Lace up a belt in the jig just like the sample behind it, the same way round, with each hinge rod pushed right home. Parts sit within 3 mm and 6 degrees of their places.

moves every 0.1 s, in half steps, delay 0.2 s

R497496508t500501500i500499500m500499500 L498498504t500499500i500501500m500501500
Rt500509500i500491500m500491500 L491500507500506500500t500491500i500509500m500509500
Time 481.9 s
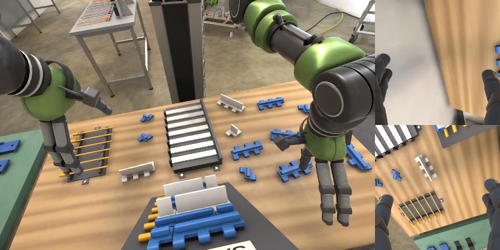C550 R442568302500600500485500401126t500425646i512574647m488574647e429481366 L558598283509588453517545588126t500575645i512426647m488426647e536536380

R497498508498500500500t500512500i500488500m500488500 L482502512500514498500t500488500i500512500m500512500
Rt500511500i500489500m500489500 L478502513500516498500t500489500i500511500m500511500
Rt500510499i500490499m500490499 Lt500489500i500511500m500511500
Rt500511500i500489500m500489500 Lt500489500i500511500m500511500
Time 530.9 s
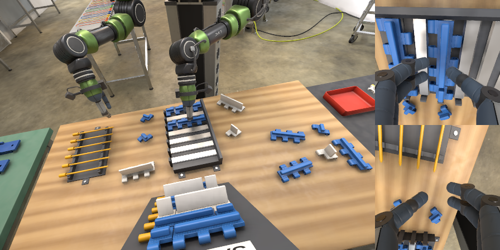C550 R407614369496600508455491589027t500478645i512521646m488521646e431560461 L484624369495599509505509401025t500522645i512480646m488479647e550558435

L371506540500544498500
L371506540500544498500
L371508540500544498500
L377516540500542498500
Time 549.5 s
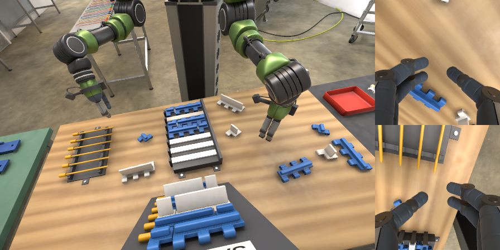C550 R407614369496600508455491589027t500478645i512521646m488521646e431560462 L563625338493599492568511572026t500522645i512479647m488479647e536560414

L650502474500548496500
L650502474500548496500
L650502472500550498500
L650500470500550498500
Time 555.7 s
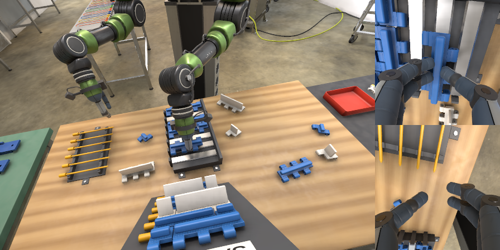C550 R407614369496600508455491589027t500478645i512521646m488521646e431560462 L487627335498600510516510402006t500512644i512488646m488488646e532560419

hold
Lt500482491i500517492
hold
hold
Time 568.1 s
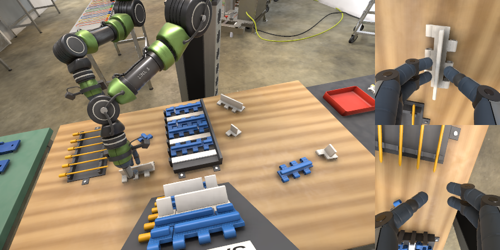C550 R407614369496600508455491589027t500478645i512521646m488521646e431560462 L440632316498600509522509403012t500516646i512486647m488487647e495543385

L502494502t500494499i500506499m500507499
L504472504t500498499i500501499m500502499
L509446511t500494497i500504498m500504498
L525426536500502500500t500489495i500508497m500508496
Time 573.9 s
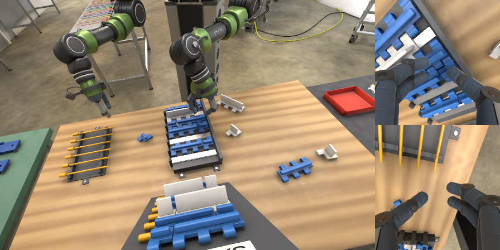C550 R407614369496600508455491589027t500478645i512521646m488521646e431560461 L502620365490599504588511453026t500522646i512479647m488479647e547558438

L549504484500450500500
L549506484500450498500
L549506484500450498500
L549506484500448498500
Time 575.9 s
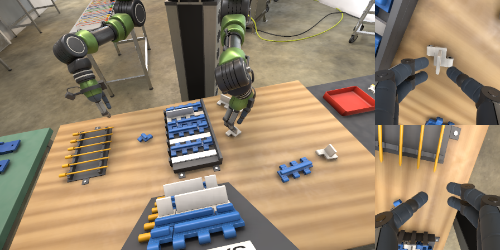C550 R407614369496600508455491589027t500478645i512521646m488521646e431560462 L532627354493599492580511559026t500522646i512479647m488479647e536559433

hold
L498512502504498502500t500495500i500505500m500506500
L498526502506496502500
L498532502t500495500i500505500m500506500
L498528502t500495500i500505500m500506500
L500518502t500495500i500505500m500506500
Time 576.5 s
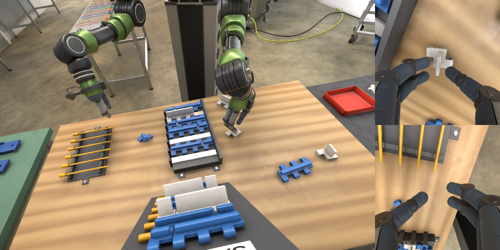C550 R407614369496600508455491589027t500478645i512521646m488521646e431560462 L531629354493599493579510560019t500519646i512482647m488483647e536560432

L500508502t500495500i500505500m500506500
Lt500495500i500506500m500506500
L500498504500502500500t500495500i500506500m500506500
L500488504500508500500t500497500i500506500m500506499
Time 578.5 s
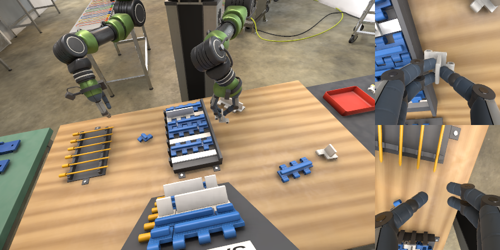C550 R407614369496600508455491589027t500478645i512521646m488521646e431560461 L518619363492600502597509479001t500510645i512491646m488492647e545557443

L468482525500552502500
L470484524500552502500
L468482525500552502500
L468484525498552500500
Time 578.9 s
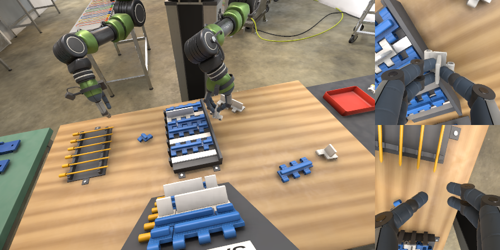C550 R407614369496600508455491589027t500478645i512521646m488521646e431560461 L513617367493600505587509452001t500510645i512491646m488492647e549556445

L468484525498552500500
L468486525500552500500
L468484525500552502500
L468486525500552502500
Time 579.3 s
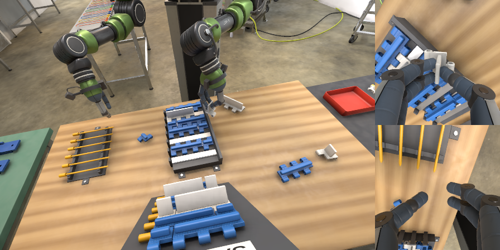C550 R407614369496600508455491589027t500478645i512521646m488521646e431560461 L508614370494600506570508429001t500510645i512491646m488492647e554555446

L468488527500552500500
L466492527500552500500
L468498527500552500500
L472512522500548502500
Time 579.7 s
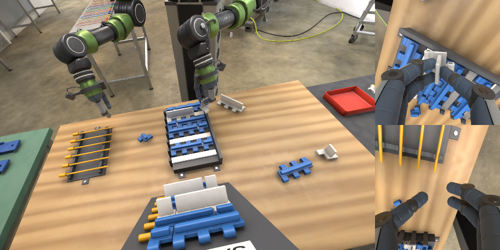C550 R407614369496600508455491589027t500478645i512521646m488521646e431560461 L503612374496600508546508412001t500510645i512491646m488492647e558554446

L479528518500544502500
L487548511500530502500
L494558506
L498548502
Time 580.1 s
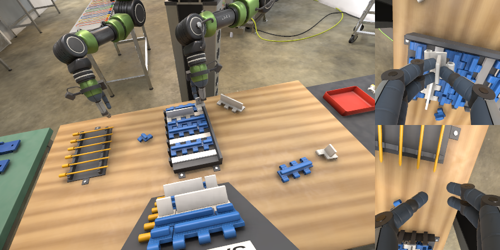C550 R407614369496600508455491589027t500478645i512521646m488521646e431560461 L499614377498600508522509403001t500510645i512491646m488492647e561553446

L500528502500502500500
hold
hold
hold
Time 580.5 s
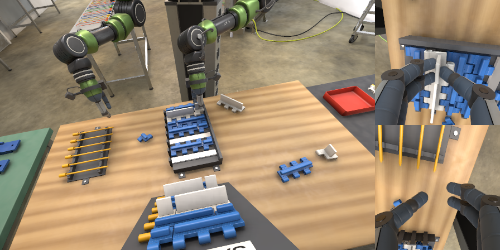C550 R407614369496600508455491589027t500478645i512521646m488521646e431560461 L498622378499600509517509402001t500510645i512491646m488492647e561553445

hold
L498502502500506502500
L498508502500512504500
L498514502
L500518502
L500518502
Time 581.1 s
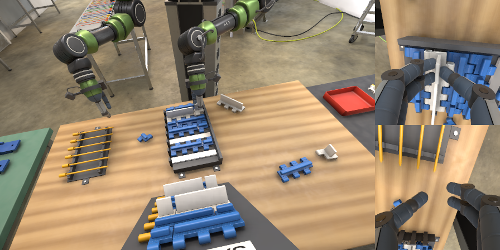C550 R407614369496600508455491589027t500478645i512521646m488521646e431560461 L498622378498600509513509401001t500510645i512491646m488492647e561553446

L500514502500502500500
hold
hold
hold
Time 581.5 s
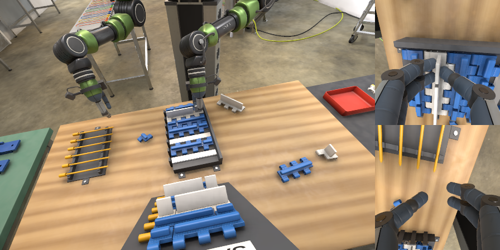C550 R407614369496600508455491589027t500478645i512521646m488521646e431560461 L498625378498600509511509401001t500510645i512491646m488492647e561553446

hold
hold
L500500502
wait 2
R489492519500506500500 L500502502t500494498i500505498m500505498
R475486538500514500500 Lt500500501i500501500m500501500
R455476562500526500500 Lt500502500i500498500m500499500
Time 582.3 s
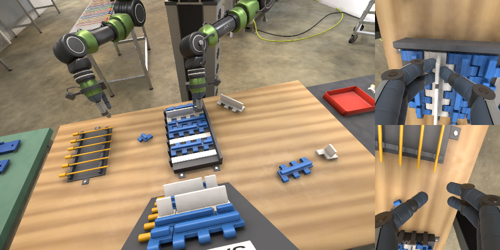C550 R407614369496600508455491589027t500478645i512521646m488521646e431560461 L498625378498600509511509401001t500510645i512491646m488492647e561553446

R442472581500534500500 L500500502t500503500i500497500m500497500
R433466593500538500500 L500494502t500503499i500496500m500496500
R429464600500542500500 L500488502t500508500i500492500m500490500
R426462602500542500500 L500472500t500509500i500491500m500489500
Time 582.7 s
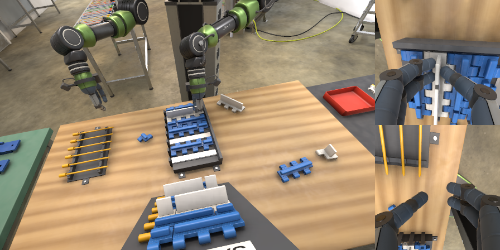C550 R399610380498600508470492595027t500478645i512521646m488521646e435560469 L498626378498600509511509401007t500513645i512488646m488490647e561553446

R426462604502544502500 L504458494
R424462604502544502500 L516454469500504500500
R424462604502544502500 L532458441500508500500
R425462600502542500500 L546468414500510498500
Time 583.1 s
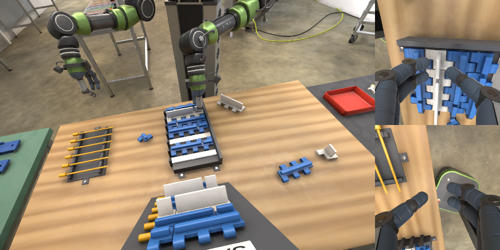C550 R387604396500600508493492599027t500478645i512521646m488521646e442558474 L498620377498600509510509401025t500522645i512480646m488479647e561553447

R429464596502540500500 L553476402498512498500
R440470581502534502500 L554482398498512498500
R453476564502526502500 L551486402498512498500
R471486540502516502500 L546488416498510498500
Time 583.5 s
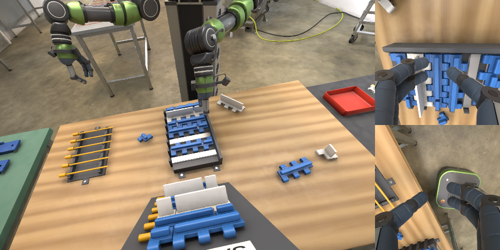C550 R375598412502600508515492598027t500478645i512521646m488521646e447558472 L505616362499600510504510401026t500522645i512479646m488479647e550555448

R486492521 L535490433
L523494460498504498500
L512496479
L506498496
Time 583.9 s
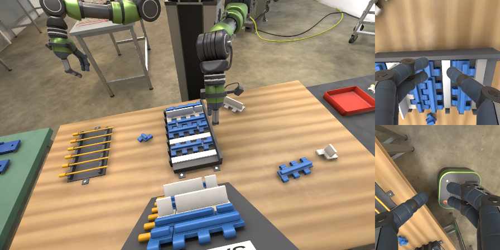C550 R372597416502600508522491597027t500478645i512521646m488521646e448558471 L511614350500600509500509400026t500522645i512479646m488479647e542557444

hold
hold
B500501501
B501508506
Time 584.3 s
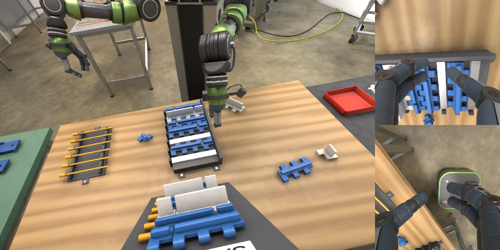C550 R372597417502600509522491597027t500478645i512521646m488521646e448558471 L512614350500600509500509400026t500522645i512479646m488479647e542557443

B503522515
B504538525
B505550533
B505556537
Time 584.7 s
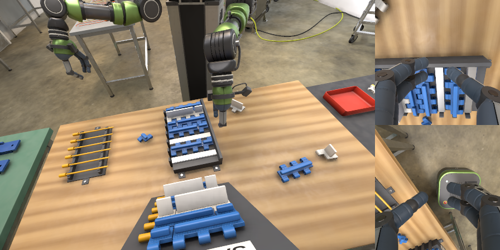C550 R379597409502600508519491598027t500478645i512521646m488521646e455558466 L522614348501600508503508400026t500522645i512479646m488479647e549557442

B506555537
B505548533
R490502508 B504536526
B502521515
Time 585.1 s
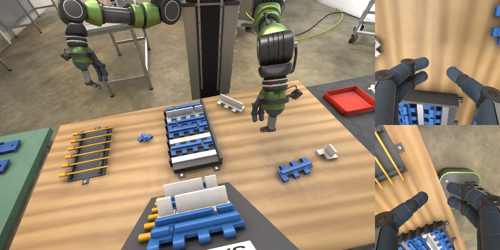C550 R408596388500600509509491599027t500478645i512521646m488521646e474558453 L556615341498600509514509401026t500522645i512479646m488479647e571557439

hold
hold
hold
hold
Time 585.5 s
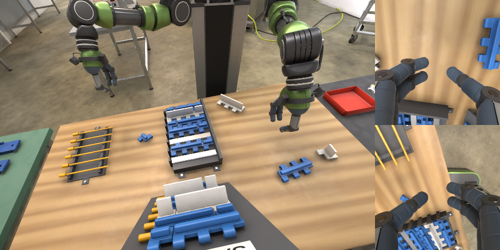C550 R413597384500600509506491599027t500478645i512521646m488521646e479558449 L562614341499600508516509402026t500522645i512479646m488479647e577557439

hold
hold
hold
hold
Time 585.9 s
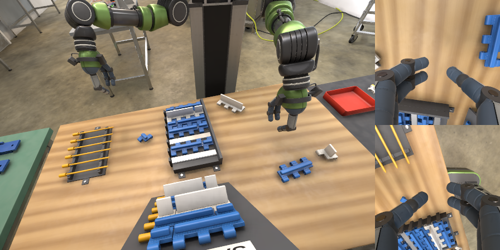C550 R412597384500600509506491599027t500478645i512521646m488521646e479558450 L562614341499600508516509402026t500522645i512479646m488479647e576557439

hold
hold
hold
hold
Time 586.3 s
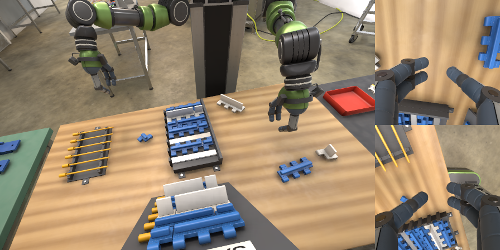C550 R413597384500600509506491599027t500478645i512521646m488521646e479558450 L562614341499600508516509402026t500522645i512479646m488479647e576557438

hold
L509508487500498500500
L519518470500496500500
L531532445500492500500
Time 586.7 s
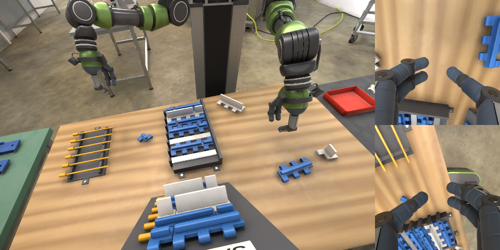C550 R413597384500600509506491599027t500478645i512521646m488521646e479558450 L562614341499600508516509402026t500522645i512479646m488479647e576557438

L539542427500490500500
L546550414500488500500
L550552408500488500500
L552554408498488500500
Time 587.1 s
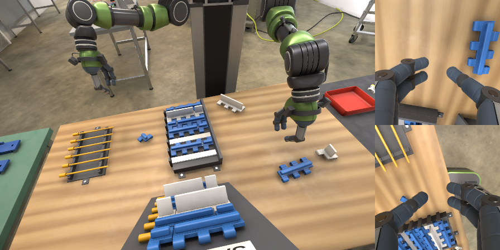C550 R413597384500600509506491599027t500478645i512521646m488521646e479558450 L567619333498600509520509402026t500522645i512479646m488479647e574559432

L548552416498488500500
L538550435
L526544456498494500500
L514530477498496500500
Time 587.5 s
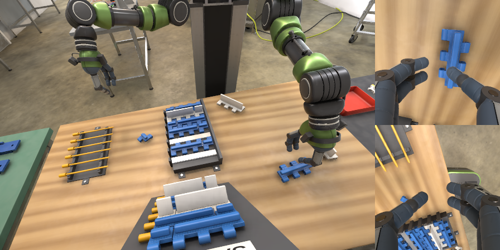C550 R413597384500600509506491599027t500478645i512521646m488521646e479558450 L575629317497600509527509404026t500522645i512479646m488479647e572560414

L507516491
hold
hold
hold
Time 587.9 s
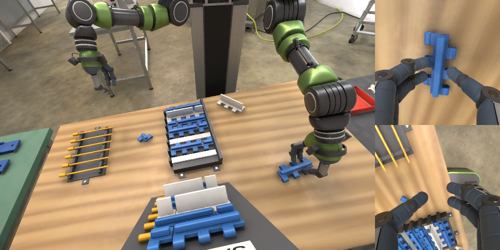C550 R413597384500600509506491599027t500478645i512521646m488521646e479558450 L577633313497600508529509405026t500522645i512479646m488479647e572560410

L498510502t500496500i500504500m500505499
L498520502t500495500i500505500m500506499
L498526502m500506500
L498522502t500495500i500505500m500505500
L500514502t500495500i500505500m500504500
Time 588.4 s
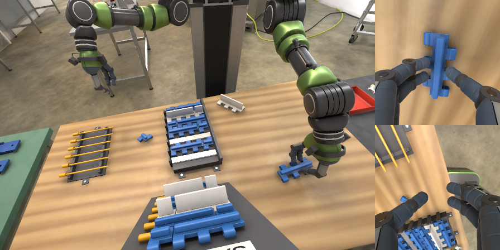C550 R413597384500600509506491599027t500478645i512521646m488521646e479558450 L577635313497600508529509405018t500518645i512483647m488483646e572560410

Lt500495500i500505500m500505500
L500502502t500495500i500505500m500505500
L498500502t500499500i500501500m500501500
L492482503t500492496i500506497m500506497
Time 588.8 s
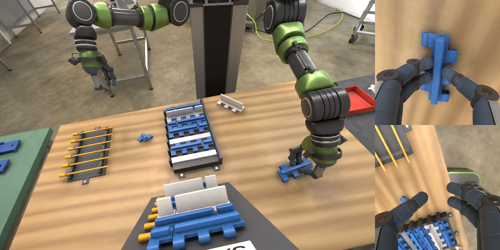C550 R413596384500600509506491599027t500478645i512521646m488521646e479558450 L577637313497600508529508405010t500514646i512487647m488487647e572560410

L479462506t500485492i500512494m500512494
L449448509500502500500t500480489i500516492m500516492
L416444517500504500500
L386454522500506500500t500482491
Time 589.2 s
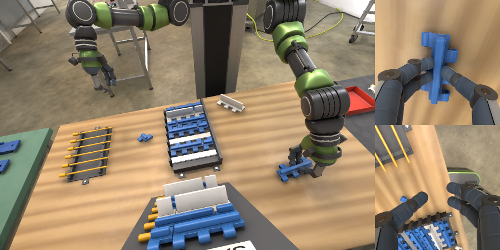C550 R413597384500600509506491599027t500478645i512521646m488521646e479558450 L575634314497600508529508405007t500512644i512488646m488488646e572560411

L371462525500506500500
L363472526500506500500
L363474526500506500500
L361476526500506500500
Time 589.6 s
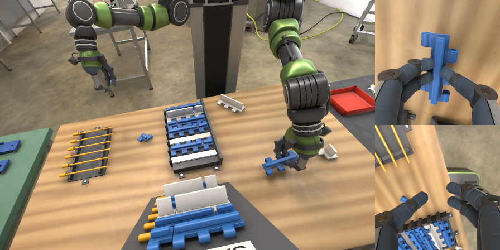C550 R413596384500600509506491599027t500478645i512521646m488521646e479558450 L558627317498600508526508404006t500511644i512488646m488488646e571560413

L363476526502506502500
L361474528502506502500
L361474528502506502500
L361476528500506502500
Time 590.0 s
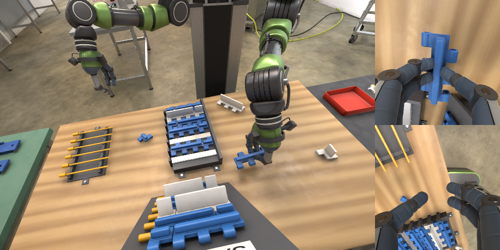C550 R413597384500600509506491599027t500478645i512521646m488521646e479558450 L536623320499600508523508403006t500511644i512488646m488488646e569560410

L363478526500506502500
L367490526500506502500
L375506523500506502500
L408528518
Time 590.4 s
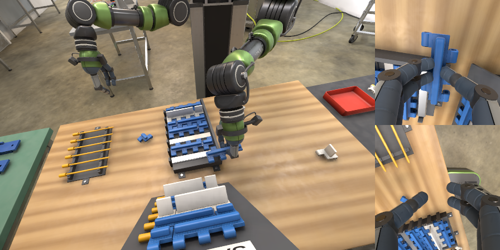C550 R413597384500600509506491599027t500478645i512521646m488521646e479558450 L514620324499600508520508402006t500511644i512488646m488488646e562559405

L445542511500504500500
L477538506
hold
hold
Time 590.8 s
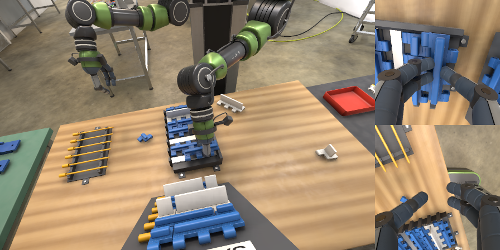C550 R413597384500600509506491599027t500478645i512521646m488521646e479558450 L499624327499600508517508402006t500511644i512488646m488488646e556557401

L502500502500500502500
hold
hold
L502502502502500502500
